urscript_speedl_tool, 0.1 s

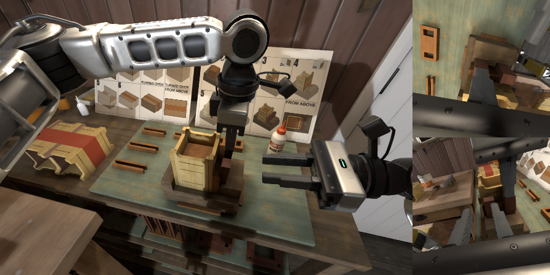R 114 255 202, -95 18 24, 24 -1 97, 33. L 53 269 281, 0 100 1, -23 1 -97, 0. Base. Head 14 42. Camera 431, 0 67 75, 100 0 0

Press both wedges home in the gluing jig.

speedl(in_tool([0.000, 0.000, 0.000, 0.00, 0.00, 0.00]), a=5) # right
rq_move(179) # right
speedl(in_tool([-0.001, 0.000, 0.032, 0.00, 0.00, 0.00]), a=5) # left
rq_move(255) # left
set_base([0.000, 0.000, 0.00])
set_head([0.00, 0.00])
